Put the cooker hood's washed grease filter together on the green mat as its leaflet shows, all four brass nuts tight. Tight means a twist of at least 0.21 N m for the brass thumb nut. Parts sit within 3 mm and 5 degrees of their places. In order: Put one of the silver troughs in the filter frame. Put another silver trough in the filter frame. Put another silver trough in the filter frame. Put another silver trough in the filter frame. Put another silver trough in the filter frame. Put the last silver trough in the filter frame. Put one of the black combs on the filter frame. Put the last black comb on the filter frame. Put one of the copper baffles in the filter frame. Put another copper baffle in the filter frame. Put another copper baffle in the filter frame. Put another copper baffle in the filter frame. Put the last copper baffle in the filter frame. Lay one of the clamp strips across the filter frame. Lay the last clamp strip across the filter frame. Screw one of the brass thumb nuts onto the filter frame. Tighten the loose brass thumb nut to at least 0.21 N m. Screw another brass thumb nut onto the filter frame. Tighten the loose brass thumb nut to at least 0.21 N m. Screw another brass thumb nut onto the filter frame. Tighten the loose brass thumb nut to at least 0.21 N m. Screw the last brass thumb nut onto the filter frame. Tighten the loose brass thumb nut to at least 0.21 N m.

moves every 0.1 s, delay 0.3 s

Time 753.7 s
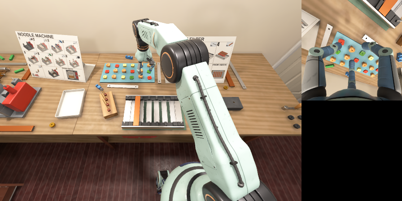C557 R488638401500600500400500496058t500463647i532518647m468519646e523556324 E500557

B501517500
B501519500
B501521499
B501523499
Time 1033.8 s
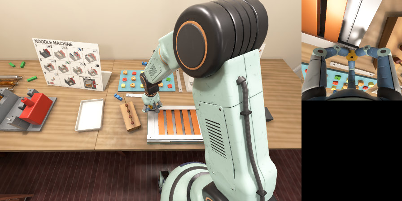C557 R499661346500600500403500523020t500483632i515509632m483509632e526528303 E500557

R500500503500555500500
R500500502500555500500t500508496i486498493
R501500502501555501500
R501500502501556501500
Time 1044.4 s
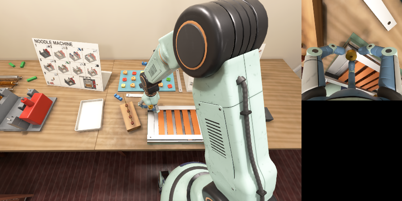C557 R499661347500600501597500524037t500474632i523513632m477513632e526528303 E500557

R500500500499445500500
R500500500499446500500
R500500500500445500500
R500500500500445500500
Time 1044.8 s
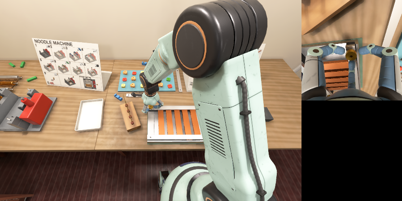C557 R499661347500600501549499587037t500474633i523513632m477513633e526528303 E500557

R500500500500445500500
R500500500500445500500
R500500500500447500500
R500500500500445500500
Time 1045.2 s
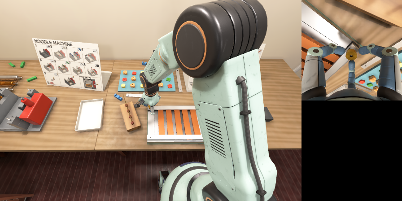C557 R499661347500600500470500595037t500474633i523513632m477513633e526528303 E500557

R500500500500446500500
R500500500500445500500
R500500500500445499500
R500500500500445499500
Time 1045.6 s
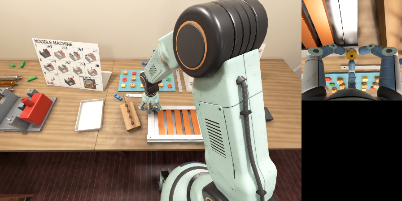C557 R499661347500600500410499543037t500474633i523513632m477513633e526528303 E500557

R500500500500445500500
R500500500500446500500
R500500500500446500500
R500500500500445500500
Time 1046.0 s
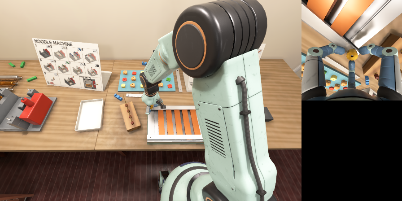C557 R499661346500600500404500473037t500474633i523513632m477513633e526528303 E500557

R500500500500446500500
R500499500500447500500
R500499500500449500500
R500500500500469500500
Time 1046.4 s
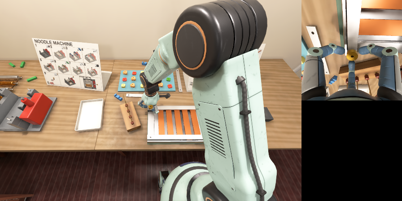C557 R499661346500600500464500407037t500474633i523513632m477513633e526528303 E500557

R500500500500488500500
hold
R500500500
Rt500505500i496498500m505497500
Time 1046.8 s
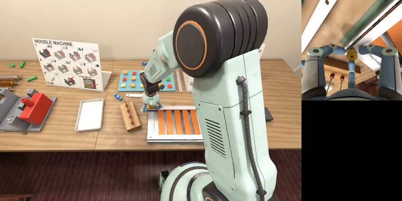C557 R499661346500600500530500405037t500474633i523513632m477513633e526528303 E500557

hold
Rt500504500i496498500m505497500
Rt500503500i496498500m504498500
Ri496498500m500500499
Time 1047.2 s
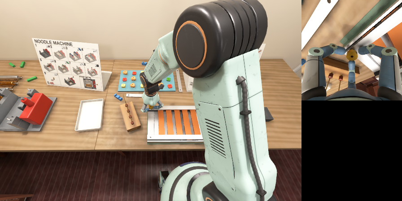C557 R499661346500600500532500405033t500476633i522512632m479512633e526528303 E500557

Rt500503500m500500499
Rt500503497i494496496m508495495
Rt500509493i486492489m517490488
Rt500511492i483490487m520489486
Ri483490487m519489486
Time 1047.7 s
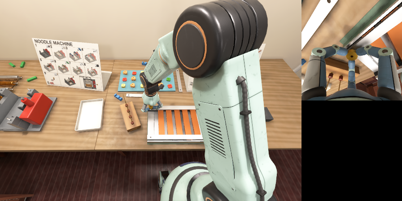C557 R499661346500600500532500405025t500480633i518510633m481511633e526528303 E500557

R500499501500504500500t500508494i486492490m516491489
R500500501500523500500t500509494i485491489m517491488
R500500501500543500500t500510493i484491488m518490487
R500499501500553500500t500511493i483490487m519489486
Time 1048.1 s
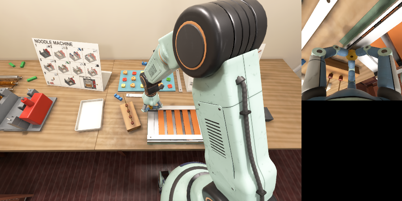C557 R499661346500600500531500405022t500482631i516509631m483510632e526528303 E500557

R500499501500555500500i483491487m518489486
R500499501500556500500t500510493i483491488m517489487
R500499501500557500500t500509494i484492489m516490488
R500499501500557500500
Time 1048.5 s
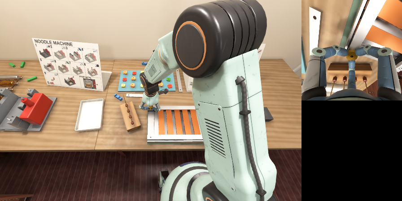C557 R499661346500600500489500401022t500482631i517509631m484510632e526528303 E500557

R500499501500557500500i485493489m515490489
R500499501500555500500
R500499501501555500500t500508495i485493490
R500499501501555500500m514490490
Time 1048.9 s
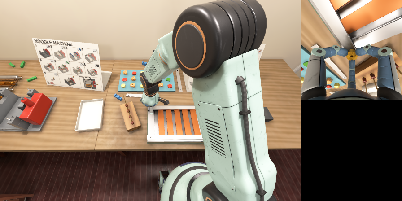C557 R499661346500600500419500442022t500481631i517509632m484510632e526528303 E500557

R500499501500556501500i485494490
R500499501500555501500
R500499501500555500500
R500499500500555500500
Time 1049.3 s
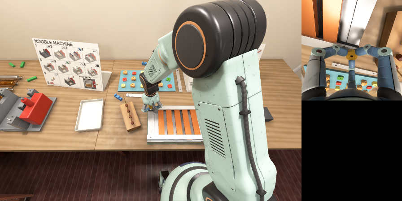C557 R499661346500600501402500521022t500481631i517508632m484510632e526528303 E500557

R500499500500556500500
R500499500500555500500i486495491m514492490
R500499500501556500500
R500499501501555500500
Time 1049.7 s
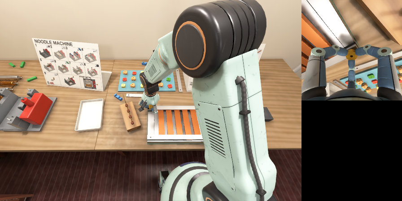C557 R499661346500600500459500591022t500481631i517508632m484509632e526528303 E500557

R500499501500555500500
R500499501500555500500
R500499501500555500500t500508495i487495491m513492490
R499499501501555500500
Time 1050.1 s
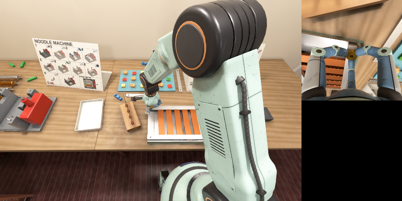C557 R499661346500600500539500592022t500481631i517508632m483509632e526528303 E500557

R499499501501556500500
R499499501500556500500m514492490
R499499501500555500500
R499499501500555500500
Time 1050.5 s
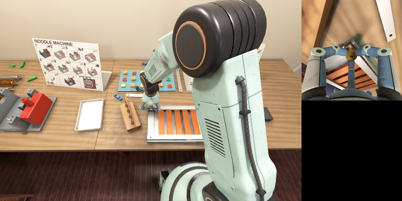C557 R499661346500600500594500534022t500481631i516509631m483508632e526528303 E500557

R499499501501552500500
R499499501501533500500i488493491m515492489
R499499501500511500500
hold
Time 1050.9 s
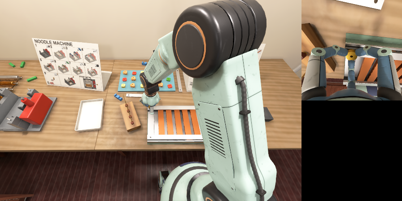C557 R499661346500600500588500453022t500481631i516509632m483509632e526528303 E500557

hold
R500499501500496500500t500504498i493496496m508495495
R500499501500489500500t500499500i499500500m501500500
R500499501500471500500t500498500i502501500m499501500
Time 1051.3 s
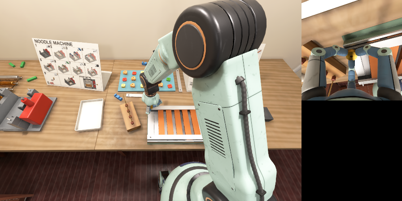C557 R499661346500600500571500430022t500481631i516509632m483509632e526528303 E500557

R499499501500454500500t500496500i504502500m497502500
R500500501500447500500t500494500i506502499m495503499
R500500500500445500500i505503500m495504499
R500500500500446500500t500497501m497502500
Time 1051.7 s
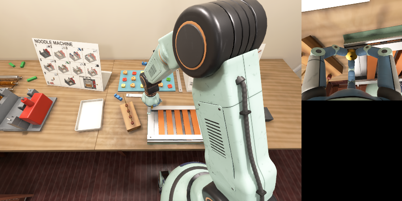C557 R499661346500600500584500446025t500480632i517510632m482510633e526528303 E500557

R500500500500445500500i501501501
R500500500500446500500
R500500500499445500500
R500500500499446500500
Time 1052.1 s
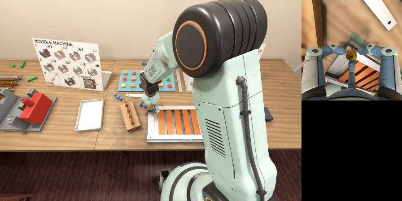C557 R499661347500600501597500524036t500474632i523513632m477513632e526528303 E500557

R500500500500447500500
R500500500500446500500
R500500500500445500500
R500500500500444500500
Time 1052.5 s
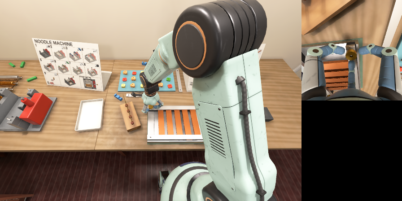C557 R499661347500600500549500587037t500473633i523513633m477513632e526528303 E500557

R500500500500445500500
R500500500500446500500
R500500500500446500500
R500500500500445500500
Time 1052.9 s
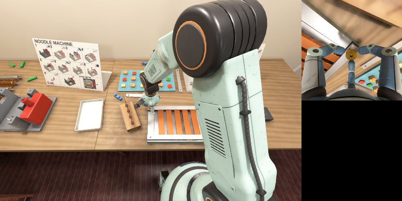C557 R499661346500600500469500595037t500473633i523513633m477513632e526528303 E500557

R500500500500446500500
R500500500500446500500
R500500500500446499500
R500500500500446499500
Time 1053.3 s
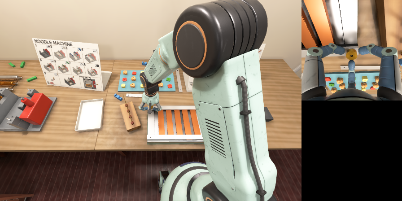C557 R499661346500600500410499543037t500473633i523513633m477513632e526528303 E500557

R500500500500445500500
R500500500500445500500
R500500500500446500500
R500500500500445500500
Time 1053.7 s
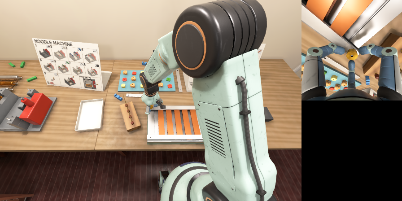C557 R499661346500600500404500474037t500473633i523513633m477513632e526528303 E500557

R500500500500445500500
R500500500500445500500
R500500500500449500500
R500500500500468500500
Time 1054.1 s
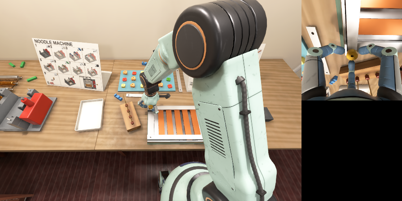C557 R499661346500600500463500407037t500473633i523513633m477513632e526528303 E500557

R500500500500489500500
hold
hold
Rt500506500i496498500m504498500
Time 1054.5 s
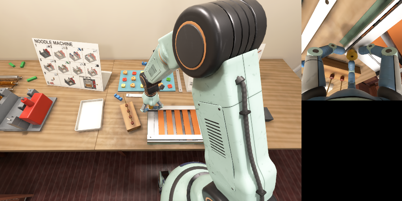C557 R499661346500600500528500404037t500473633i523513633m477513632e526528303 E500557

hold
Rt500505500i496498500m504498500
Rt500503500i496498500m504498500
Rt500503500i496498500m504498500
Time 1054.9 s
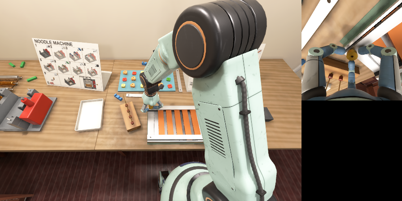C557 R499661346500600500532500405032t500477633i521512633m478512632e526528303 E500557

Rt500500499i497498498m502499499
Rt500506495i489494492m510494493
Rt500511492i483490486m517491487
R500500501500504500500i483490487
R500499501500523500500t500509494i485492489m515492489
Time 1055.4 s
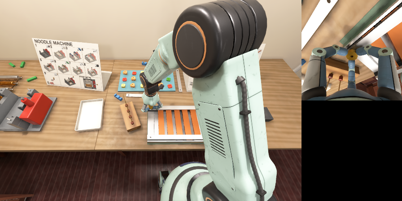C557 R499661346500600500532500405024t500480632i518510633m482510632e526528303 E500557

R500499501500544500500i484491489m515491489
R500499501500553500500t500510493i483491487m516490487
R500499501500554500500t500511492i482490486m517490486
R500499501500555500500i481490486m518489486
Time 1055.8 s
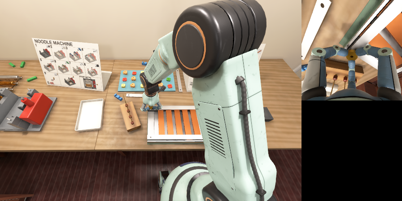C557 R499661346500600500508500400022t500482631i517509631m483510631e526528303 E500557

R499499501500555500500t500511493m517490487
R499499501500556500500i482491487
R500499501500556500500t500510493m516490487
R500499501500555500500m515490488
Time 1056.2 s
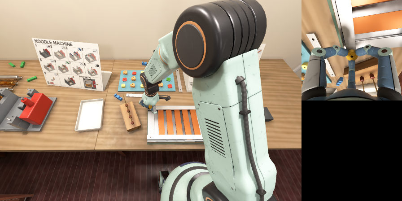C557 R499661346500600500433500426022t500482631i517509631m483510631e526528303 E500557

R500499501500556500500t500510494i483492488
R500499501500556500500
R500499501500555500500t500509494
R500499501500555500500
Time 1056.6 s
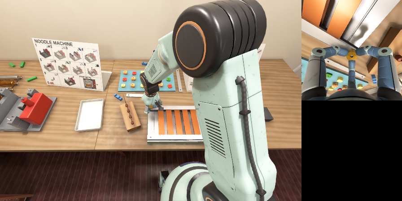C557 R499661346500600500400500500022t500482631i517509631m484510631e526528303 E500557

R500499501500555500500
R500499501500555500500
R500499501501555500500
R500499501501556500500
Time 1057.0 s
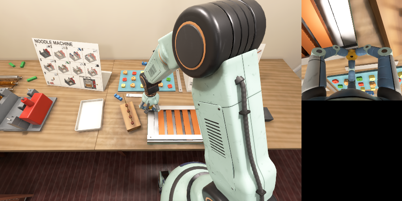C557 R499661346500600500433500574022t500481631i517509631m484509631e526528303 E500557

R500499501500555500500
R500499501500554501500
R500499501501554500500
R500498501501555500500
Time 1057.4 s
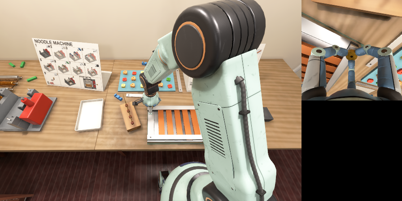C557 R499662346500600500499500600022t500481631i517509631m483509631e526528303 E500557

R500498500500556500500
R500499500500555500500
R500499500500555500500
R500498500501554500500
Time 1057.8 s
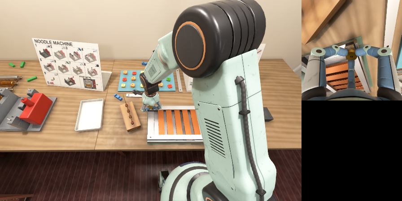C557 R499662346500600500573500569022t500481631i516509631m483508631e526528303 E500557

R500498501501555500500
R499498501500556500500
R499498501500552500500i485493489
R499498501500532500500
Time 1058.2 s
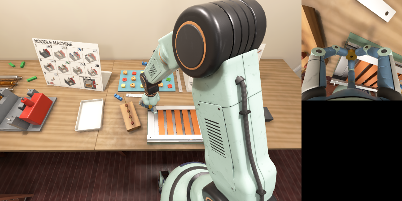C557 R499662346500600500598500483022t500481631i516509631m483509631e526528303 E500557

hold
hold
Rm515491488
Rt500507496i489494493m512493492
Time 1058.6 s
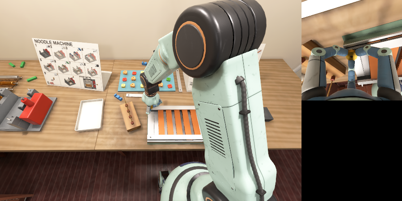C557 R499662346500600500571500430022t500481631i516509631m483509632e526528303 E500557

R499498501500496500500t500502499i496498498m504497498
R499498501500489500500t500499500i501500500m499500500
R500499501500472500500t500496500i503501500m497502500
R500499500500454500500t500494500i504502499m496503499
R500500499500447500500t500494500i505503500m496504499
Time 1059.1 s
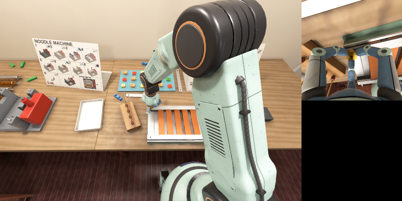C557 R499661346500600500573500431022t500481631i516509632m483509632e526528303 E500557

R500500499500446500500t500496501m497503501
R500500500500445500500
R500500500500446500500i501501501
R500500500500445500500
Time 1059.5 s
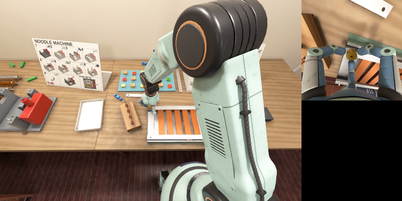C557 R499661346500600500600500493034t500475632i521512632m478512632e526528303 E500557

R500500500500445500500
R500500500500446500500
R500500500500446500500
R500500500500446500500
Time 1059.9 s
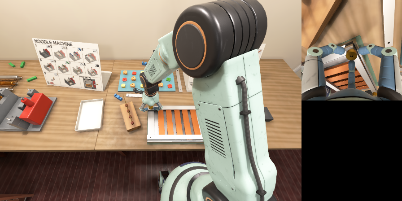C557 R499661346500600500573500568037t500473633i523513633m477513633e526528303 E500557

R500500500500446500500
R500500501500445500500
R500500501500446500500
R500500500500445499500
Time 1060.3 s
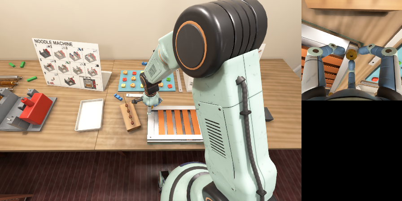C557 R499661346500600500500500600037t500473633i523513633m477513633e526528303 E500557

R500500500500446499500
R500500500500446500500
R501500500500446500500
R500500500500445500500
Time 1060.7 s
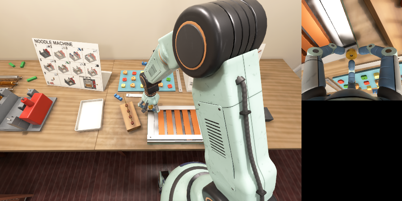C557 R499661346500600501427500569037t500473633i523513633m477513633e526528303 E500557

R500500500500445500500
R500500500500445500500
R500500500500446500500
R500500500500446499500
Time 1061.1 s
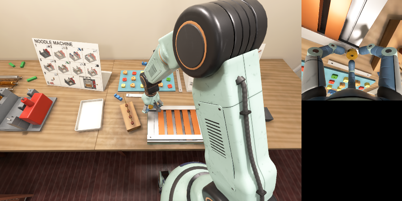C557 R499661347500600501400500494037t500473633i523513633m477513633e526528303 E500557

R500500500500445499500
R500500500500446500500
R500500500500446500500
R500500500500446500500
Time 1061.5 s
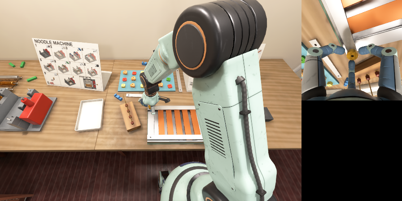C557 R499661347500600500436500423037t500473633i523513633m477513633e526528303 E500557

R500500500500449500500
R500500500500469500500
R500500500500490500500
hold
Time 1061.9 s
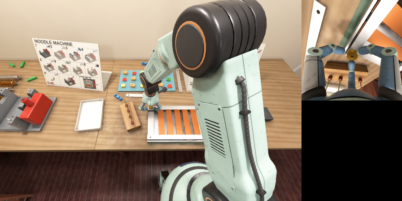C557 R499661347500600500512500401037t500473633i523513633m477513633e526528303 E500557

R500500500500500500500
Rt500507500i495497500m506497500
Rt500513500i490494500m511494500
Rt500506500i495497500m506497500
Rt500503497i493496495m507496495
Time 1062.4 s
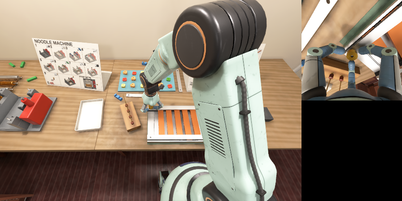C557 R499661346500600500530500405037t500473633i523513633m477513633e526528303 E500557

Rt500510491i484491486m516490486
Rt500518486i476486477m524486476
R500499500500504500500t500518487i476486478m524486477
R500499500500523500500t500515490i479488483m521488482
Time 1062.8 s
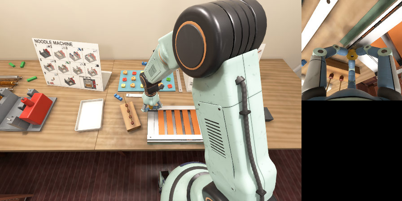C557 R499661346500600500530500405023t500481633i517510633m483510633e526528303 E500557

R500499500500544500500t500512492i483490486m518490485
R500499500500554500500t500513491i481489485m519489484
R500499500500556500500t500515489i479488482m521488481
R500499500500556500500t500517488i477487479m523486478
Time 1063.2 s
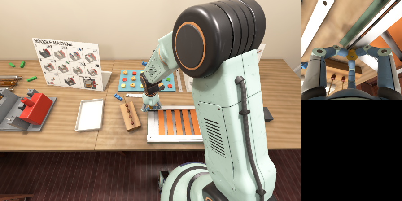C557 R499662346500600500516500401022t500482631i516509632m483510632e526528303 E500557

R499499500500555500500t500517487i476486478m524486477
R499499500500555500500
R499499501500556500500
R499499501501555500500
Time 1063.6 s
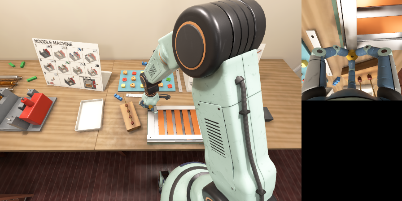C557 R499662346500600500439500421022t500482631i517509632m483510632e526528303 E500557

R499499501501555500500
R499499501500555500500
R499499501500555500500
R499499501500555500500
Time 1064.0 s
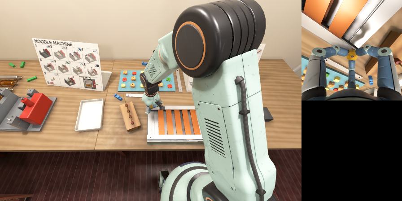C557 R499662346500600500402500481022t500482631i517509632m484510632e526528303 E500557

R499499501501555500500
R499499501501555500500
R499499501500555500500
R499499502500555500500
